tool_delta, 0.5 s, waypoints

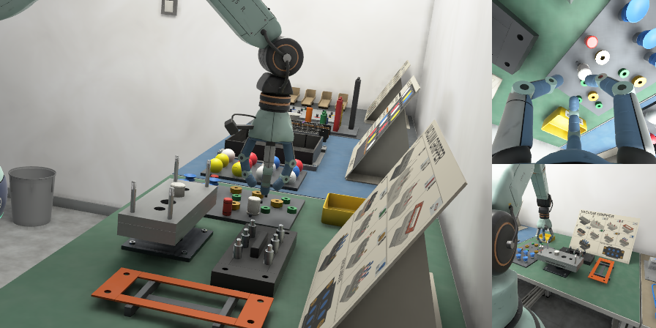R 71 322 1147, 0 100 0, 2 0 100, 39, tips 0 -28 147, 24 14 146, -24 14 147. Base. Camera 401, 3 24 97, 99 -10 0

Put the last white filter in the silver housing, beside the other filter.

R516516502501500550500t500499499i501500500m500500500 B499499500
